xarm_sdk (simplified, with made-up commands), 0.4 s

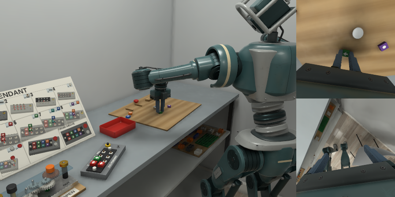R 358 -212 205, 0 0 -100, 0 -100 0, 110. L 362 391 27, 0 0 -100, 39 -92 0, 20. Base. Camera -919 695 549, 93 -17 -33, -18 -98 0
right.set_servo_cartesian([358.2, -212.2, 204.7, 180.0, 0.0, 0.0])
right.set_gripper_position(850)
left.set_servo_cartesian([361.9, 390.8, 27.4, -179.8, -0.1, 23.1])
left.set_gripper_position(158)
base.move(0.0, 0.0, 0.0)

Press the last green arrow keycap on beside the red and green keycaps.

left.set_servo_cartesian([361.3, 392.0, 39.4, -179.8, -0.1, 23.6])
left.set_gripper_position(3)
